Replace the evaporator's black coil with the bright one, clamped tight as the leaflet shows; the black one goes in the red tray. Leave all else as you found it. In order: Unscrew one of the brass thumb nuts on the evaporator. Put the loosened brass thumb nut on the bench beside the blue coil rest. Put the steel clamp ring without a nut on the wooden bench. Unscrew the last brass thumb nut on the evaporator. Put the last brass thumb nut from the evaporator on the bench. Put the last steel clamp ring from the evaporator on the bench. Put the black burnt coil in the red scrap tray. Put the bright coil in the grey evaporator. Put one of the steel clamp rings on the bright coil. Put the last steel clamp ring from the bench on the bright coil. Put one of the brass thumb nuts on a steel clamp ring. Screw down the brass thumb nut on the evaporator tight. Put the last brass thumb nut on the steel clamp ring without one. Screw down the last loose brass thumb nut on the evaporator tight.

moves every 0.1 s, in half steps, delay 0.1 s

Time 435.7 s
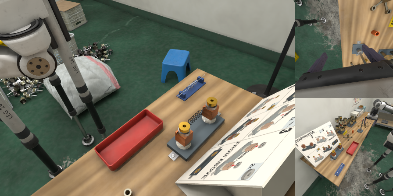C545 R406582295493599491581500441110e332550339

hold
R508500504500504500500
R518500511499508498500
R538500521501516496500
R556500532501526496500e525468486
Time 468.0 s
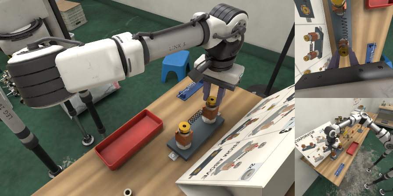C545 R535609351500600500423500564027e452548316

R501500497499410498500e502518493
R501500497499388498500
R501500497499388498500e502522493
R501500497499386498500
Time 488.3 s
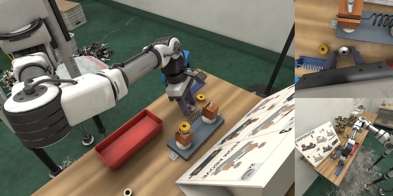C545 R523632366530594485455500411048e446562308

R500482500
R499468498500500500503
R499464496503504501500
R498468494503508501500
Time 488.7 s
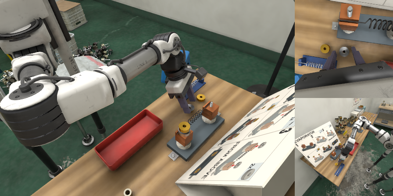C545 R523628365530594485455500411048e446561308

R496466489505516503500
R495460485508526504495e490478501
R493456479508532506500e490474503
R493454477508534506500e490478501
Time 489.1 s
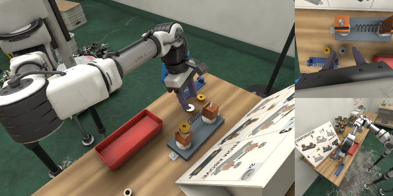C545 R522620363526595485443503418051e444558308

R493452477510536505505e487480500
R492454475510538505500
R492458473508536506500
R491462471508536506500
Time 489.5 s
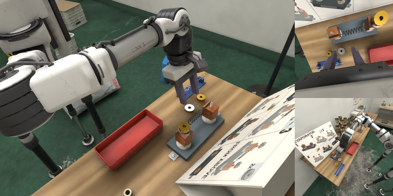C545 R520610358518597486423505436046e441553308

R490468468510536505500
R488474464510536505500
R489482459510536505500e477490495
R489488457510536505500
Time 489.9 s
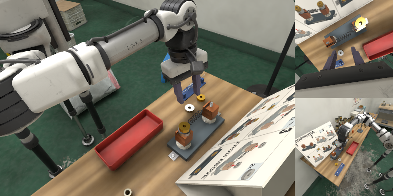C545 R518604351511599489409506458046e438551307

R487496452510536505500
R486500450510536505500
R486502448509538508500
R486502450509536508500
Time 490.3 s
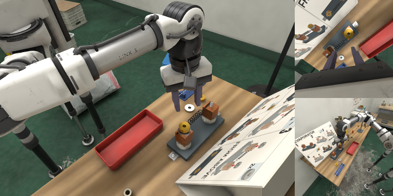C545 R515603341505600494401504483046e433551305

R487502454508534506500e477500493
R489502457508530504500e477500493
R492500467505522503500e484500495
R496502480504514501500
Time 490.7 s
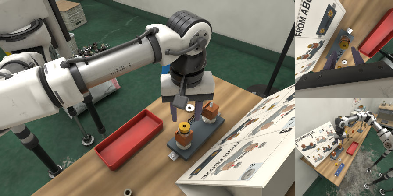C545 R513603331500600499400500508046e427552303

R497502490
R499500496500502500500
hold
hold
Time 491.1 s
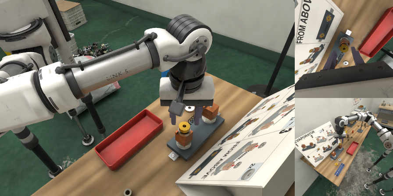C545 R512603330500600500401500511046e427552303

hold
R500506500500506500503
R502512499500510500500
R502518499500514500500
R503520501500518500500
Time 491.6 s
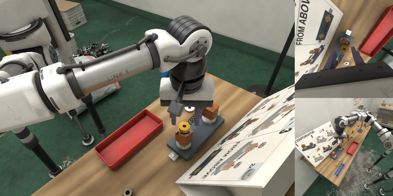C545 R512605330500600500401500515046e427552303

R501518502500518500495
R500516500500516500500
R500516500500514500500
R500514500500512500505
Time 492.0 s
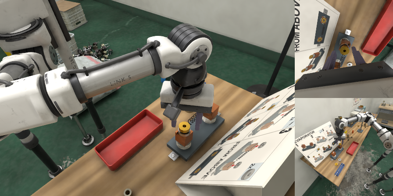C545 R513608330500600500404500527049e427553302

hold
hold
hold
R500500500500500500474
hold
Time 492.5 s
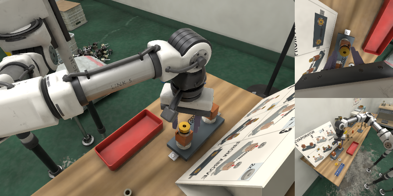C545 R513610330500600500405500532044e427554302

hold
hold
hold
hold
hold
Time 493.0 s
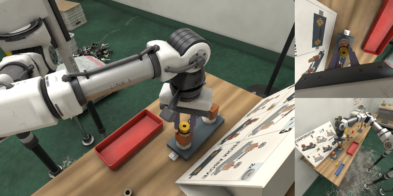C545 R512610330500600500405500532027e427554302

hold
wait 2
R506500498500456500500e502504499
R506500498500412500500
R506500498499392498500
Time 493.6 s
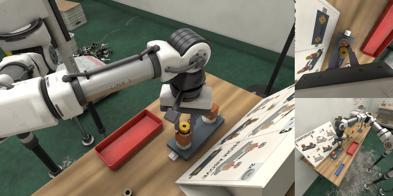C545 R512610330499600500401499513027e427554302

R506500498499390498500e505524494
R506500498499388498500
R506500498499388498500e505522496
R506500498499388498500
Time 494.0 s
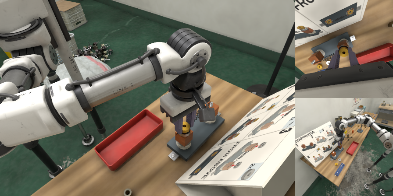C545 R512610330499600500421499439027e428559301

R506500498499388498500e503520497
R506500498501390497500
R506500498501390497500e506518498
R506500498501388497500
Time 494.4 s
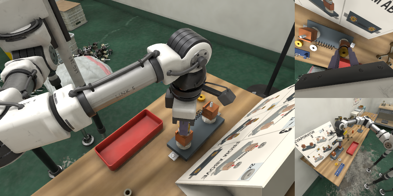C545 R512610330499600500487500401027e429564300

R506500500501388496500e501518497
R506500500501388496500
R506500500501388497500e504516499
R506500498499388498500
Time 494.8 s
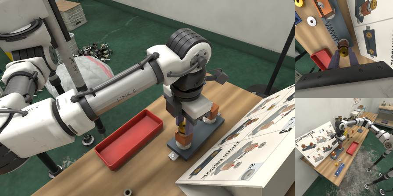C545 R512610330499600500561501421027e429567300

R506500500499390498500e496484501
R506500500501390497500e492480501
R504500501501388497500
R504500501499388498500e504516499
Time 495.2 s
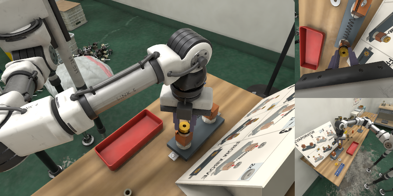C545 R512610330499600500600501497027e429567300

R504500501499388496500e504516499
R504500501501388496500e498492501
R504500501501388497500e496484501
R504500501501388497500e498492501
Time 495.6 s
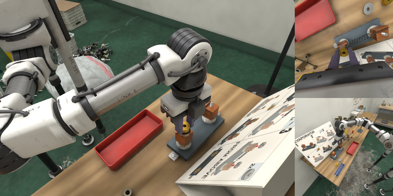C545 R512610330499600500579501561027e430568300

R504500501501388497500
R504500499501388497500e504516499
R504500499501396497515
R504500499501434497512
